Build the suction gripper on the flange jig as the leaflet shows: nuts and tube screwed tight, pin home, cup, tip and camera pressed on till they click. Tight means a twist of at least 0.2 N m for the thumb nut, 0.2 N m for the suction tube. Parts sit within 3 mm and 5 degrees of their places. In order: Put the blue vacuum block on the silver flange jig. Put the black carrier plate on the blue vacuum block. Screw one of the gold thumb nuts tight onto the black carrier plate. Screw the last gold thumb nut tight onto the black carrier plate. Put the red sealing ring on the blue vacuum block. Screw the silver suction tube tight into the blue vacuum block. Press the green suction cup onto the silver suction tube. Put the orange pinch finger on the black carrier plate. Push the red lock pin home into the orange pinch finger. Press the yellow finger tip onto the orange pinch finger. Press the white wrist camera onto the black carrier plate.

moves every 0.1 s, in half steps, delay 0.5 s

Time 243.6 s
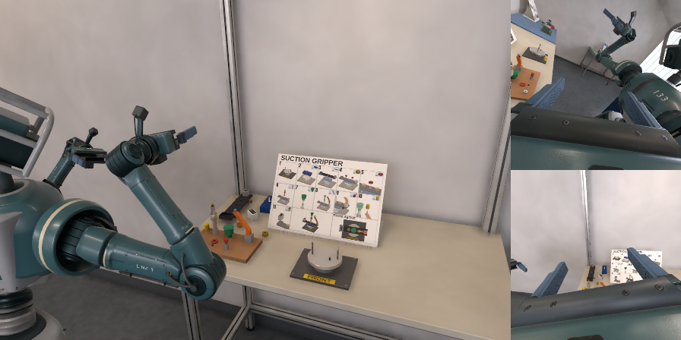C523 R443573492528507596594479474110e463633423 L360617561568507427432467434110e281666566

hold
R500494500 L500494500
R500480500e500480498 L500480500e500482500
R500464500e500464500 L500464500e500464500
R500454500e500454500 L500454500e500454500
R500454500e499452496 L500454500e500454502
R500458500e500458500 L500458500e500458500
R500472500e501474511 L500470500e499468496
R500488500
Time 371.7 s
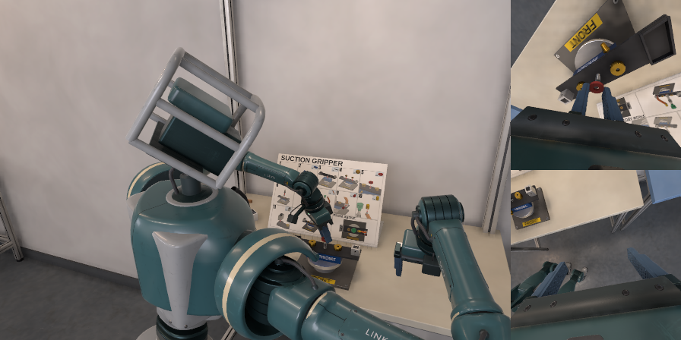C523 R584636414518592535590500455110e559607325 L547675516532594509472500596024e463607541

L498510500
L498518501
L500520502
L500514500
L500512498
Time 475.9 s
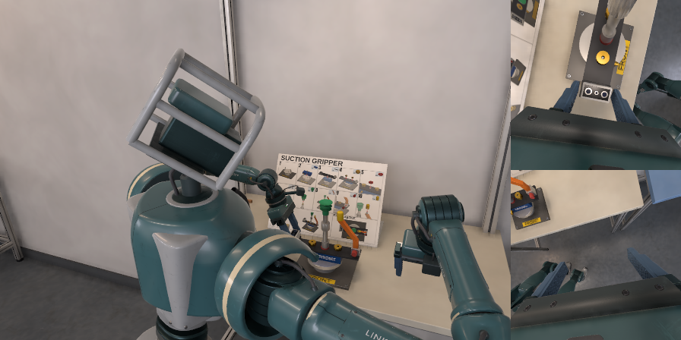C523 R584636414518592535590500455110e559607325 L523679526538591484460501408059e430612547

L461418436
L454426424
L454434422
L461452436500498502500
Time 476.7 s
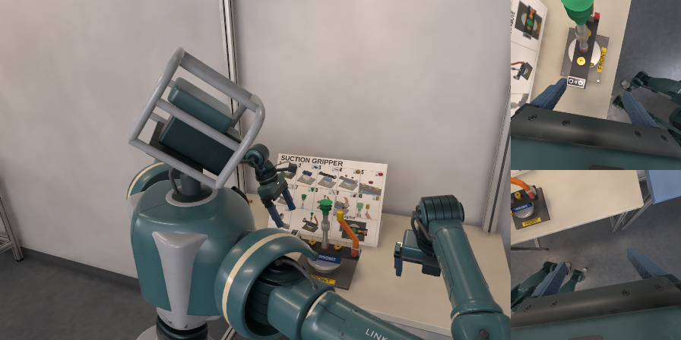C523 R584636414518592535590500456110e559607325 L515651513538591484460501409105e423603546

L500500500
hold
hold
hold
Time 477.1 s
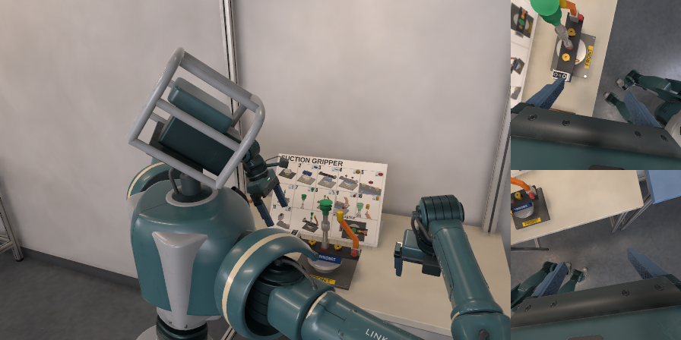C523 R584636414518592535590500455110e559607325 L508644503538591485461501408109e421601546

hold
hold
hold
hold
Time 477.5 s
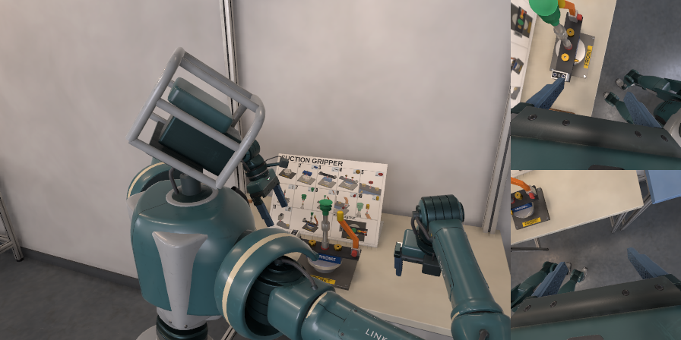C523 R584636414518592535590500455110e559607325 L508644503538591484460501408109e422601546

hold
hold
hold
hold
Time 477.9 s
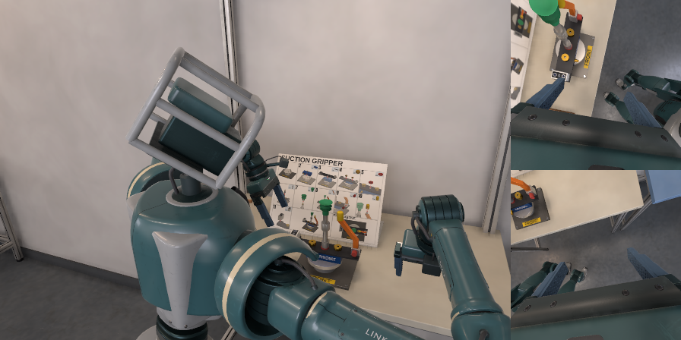C523 R584636414518592535590500455110e559607325 L508644503538591484460501408109e422601546

done
